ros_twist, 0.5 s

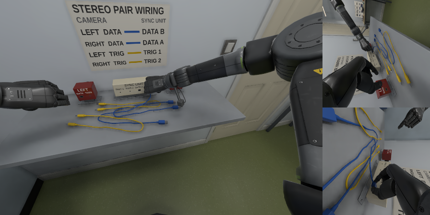R 645 -98 55, 75 8 -66, -6 100 4, 3, tips 14 34 124, 16 60 126, 7 45 62, -10 44 56, -22 42 51. L 512 235 133, 71 0 -70, -1 100 -1, 10, tips 15 -29 124, 15 -65 125, 6 -44 74, -10 -40 66, -22 -39 60. Base. Camera 128 -21 396, 73 -20 -65, -24 -97 3

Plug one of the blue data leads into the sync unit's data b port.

right_twist: {linear: {x: 0.003, y: 0.000, z: -0.001}, angular: {x: 0.00, y: 0.01, z: 0.00}}
right_gripper: {position: 0.000}
right_thumb: {thumb_x: 0.004, thumb_y: 0.024, thumb_z: -0.012}
right_index: {index_x: 0.004, index_y: -0.020, index_z: -0.012}
right_middle: {middle_x: 0.000, middle_y: 0.000, middle_z: 0.000}
right_ring: {ring_x: 0.000, ring_y: 0.000, ring_z: 0.000}
right_little: {little_x: 0.000, little_y: 0.000, little_z: 0.000}
left_twist: {linear: {x: 0.001, y: 0.000, z: 0.000}, angular: {x: 0.00, y: 0.00, z: 0.00}}
left_gripper: {position: 0.011}
left_thumb: {thumb_x: 0.000, thumb_y: 0.000, thumb_z: 0.000}
left_index: {index_x: 0.000, index_y: 0.000, index_z: 0.000}
left_middle: {middle_x: 0.000, middle_y: 0.000, middle_z: 0.000}
left_ring: {ring_x: 0.000, ring_y: 0.000, ring_z: 0.000}
left_little: {little_x: 0.000, little_y: 0.000, little_z: 0.000}
cmd_vel: {linear: {x: 0.000, y: 0.000}, angular: {z: 0.000}}
